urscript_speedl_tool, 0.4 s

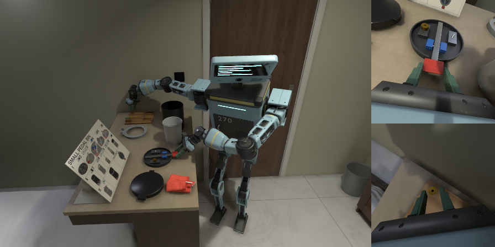R -514 825 1748, -27 93 26, 70 0 71, 31. L -93 856 1120, -76 64 -8, -10 0 99, 49. Base. Camera 1773, -2 50 87, 100 5 0

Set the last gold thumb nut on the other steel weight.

speedl(in_tool([-0.003, -0.002, 0.002, 0.00, 0.00, 0.00]), a=5) # right
rq_move(182) # right
speedl(in_tool([0.000, 0.000, 0.000, 0.00, 0.00, 0.00]), a=5) # left
rq_move(164) # left
set_base([0.000, 0.000, 0.000])
